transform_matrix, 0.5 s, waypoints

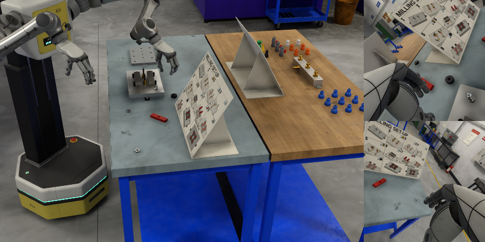R 580 -301 261, 0 0 -100, 100 0 0, 104, tips 9 -10 133, 25 112 135, 7 113 135, -11 113 131. L 663 195 100, 2 2 -100, -99 -11 -2, 40, tips 14 -22 134, 25 -79 136, 7 -79 135, -11 -43 71. Base. Camera 1725 -1398 1035, -44 72 -54, 85 52 0
right matrix: -0.001 1.000 -0.002 0.580 1.000 0.001 0.001 -0.301 0.001 -0.002 -1.000 0.261; gripper: 0.104; thumb: 0.009 -0.010 0.133; index: 0.025 0.112 0.135; middle: 0.007 0.113 0.135; ring: -0.011 0.113 0.131
left matrix: 0.108 -0.994 0.023 0.663 -0.994 -0.107 0.019 0.195 -0.016 -0.025 -1.000 0.100; gripper: 0.040; thumb: 0.014 -0.022 0.134; index: 0.025 -0.079 0.136; middle: 0.007 -0.079 0.135; ring: -0.011 -0.043 0.071
base: 0.000 0.000 0.000

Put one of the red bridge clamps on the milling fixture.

right matrix: -0.001 1.000 -0.002 0.580 1.000 0.001 0.001 -0.300 0.001 -0.002 -1.000 0.261
left matrix: -0.594 -0.804 0.024 0.734 -0.804 0.594 -0.019 0.212 0.001 -0.030 -1.000 0.092; index: 0.025 -0.078 0.136
